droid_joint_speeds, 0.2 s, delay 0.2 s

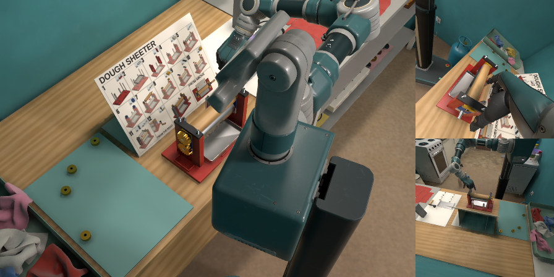R joints 79 105 -99 93 131 -72 -100, 295 -483 224, 0 1 -100, 27 96 1, 70, tips 15 -11 123, 15 104 124, 6 43 75, -10 40 66, -21 39 59. Torso joints 839. Base. Camera -39 460 1220, 25 -55 -80, -91 -41 0

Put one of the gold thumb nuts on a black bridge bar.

[-0.06, -0.15, 0.12, 0.45, -0.15, 0.33, 0.56, 0.38, 0.000, 0.010, 0.004, 0.000, -0.018, 0.004, 0.000, -0.001, -0.006, 0.000, 0.000, 0.000, 0.000, 0.000, 0.000, -0.001, 0.000, 0.000, 0.00]
